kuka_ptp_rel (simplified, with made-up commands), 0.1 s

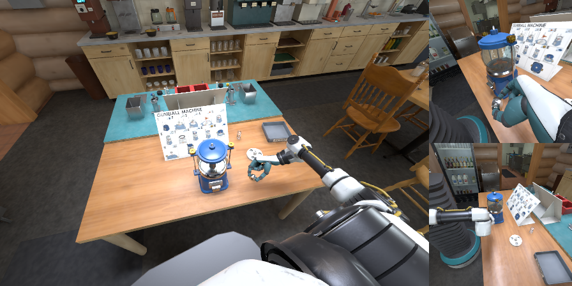R joints -4 52 80 110 -72 -31, 337 -366 173, -28 64 -71, 91 41 0, 14, tips 15 27 124, 15 66 125, 6 45 63, -10 43 56, -22 42 51. Torso joints 458. Base. Head -25 48. Camera 61 -41 839, 61 -28 -74, -42 -91 0

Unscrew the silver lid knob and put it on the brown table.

PTP_REL {A1 0.02, A2 0.01, A3 -0.11, A4 0.06, A5 -0.05, A6 -0.09}
GRIP(0.0)
SET_base({forward -3.0, left 27.3, turn_left -1.26})
